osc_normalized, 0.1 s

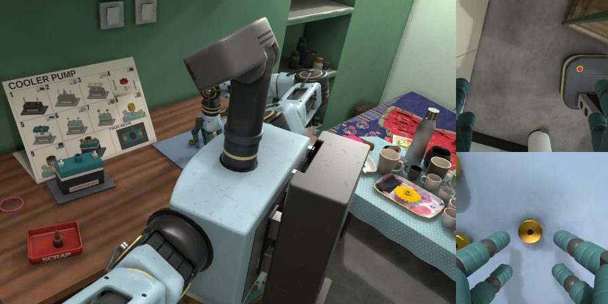R 353 -496 47, 0 -1 -100, -92 40 0, 39, tips 19 -28 131, 19 28 131, -19 28 131, -19 -28 131. L 337 471 221, 0 0 -100, 0 -100 0, 112, tips 19 66 131, 19 -66 131, -19 -66 131, -19 66 131. Base. Camera -160 576 811, 32 -78 -55, -89 -44 11

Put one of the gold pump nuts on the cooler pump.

[0.003, 0.000, -0.014, 0.000, 0.000, 0.000, 0.28, 0.000, 0.000, 0.000, 0.000, 0.000, 0.000, 0.000, 0.000, 0.000, 0.000, 0.000, 0.000, 0.000, 0.000, 0.000, 0.000, 0.000, 0.000, -1.00, 0.000, 0.000, 0.000, 0.000, 0.000, 0.000, 0.000, 0.000, 0.000, 0.000, 0.000, 0.000, 0.000, 0.000, 0.000]
